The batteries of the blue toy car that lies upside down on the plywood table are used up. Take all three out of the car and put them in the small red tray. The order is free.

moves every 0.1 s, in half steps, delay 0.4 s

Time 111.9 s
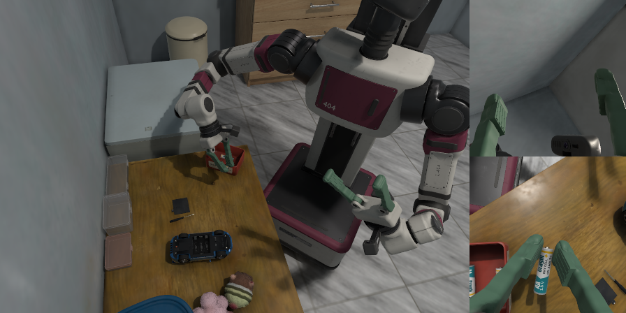C549 R501702411539585464443491418013e491655489 L560622342435427520552438442100e642687365

R502506513
hold
hold
R498522499
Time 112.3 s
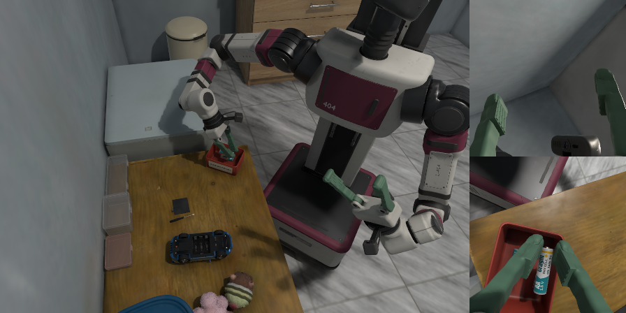C549 R505706428546586477464494407013e494647497 L560622342435427520552438442100e642687365

R500544500
R500550500
R500548500
R500542500502498501500
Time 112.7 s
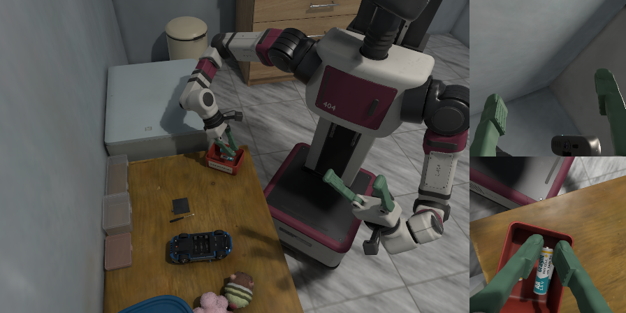C549 R505707430547585478465495406013e494647498 L560622342435427520552438442100e642687365

R500532500
R500520500
R500512500500500500506
R500508500
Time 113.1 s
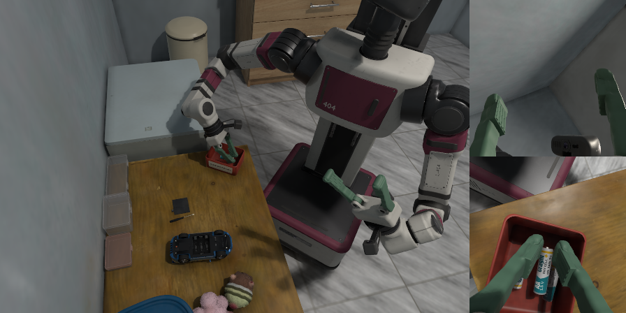C549 R505717430547585478465495406013e500658496 L560622342435427520552438442100e642687365

hold
hold
hold
hold
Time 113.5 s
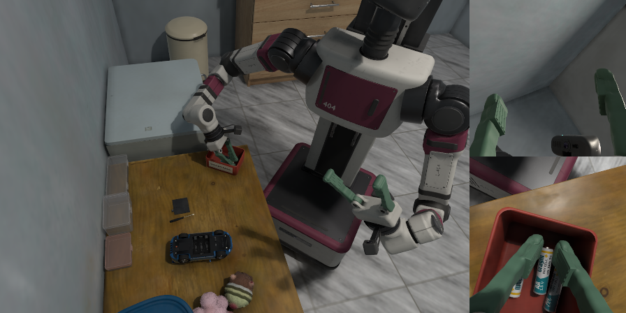C549 R505722429548585479466495406013e502662494 L560622342435427520552438442100e642687365

hold
hold
R499472502
R498438499
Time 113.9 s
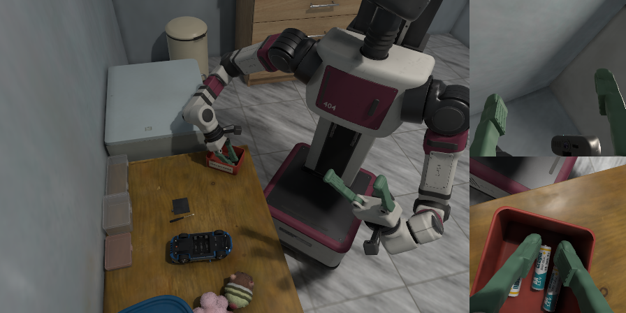C549 R505722429548585479466496406018e502662494 L560622342435427520552438442100e642687365

R496424476
R489428449499500502500
R481452420498498508500
R476478398496494514540
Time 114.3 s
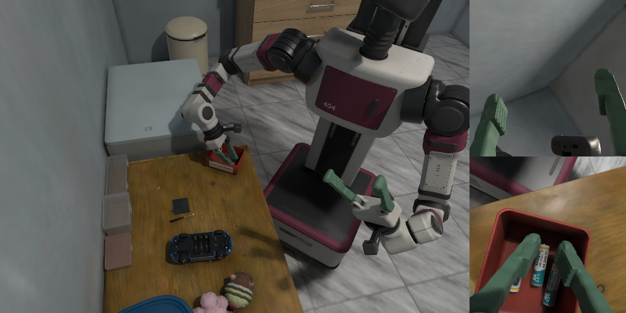C549 R505718429547586479466496406019e501660495 L560622342435427520552438442100e642687365

R472492389497490517540
R470496388497490520540
R470498388499490521540
R470500388499488521540
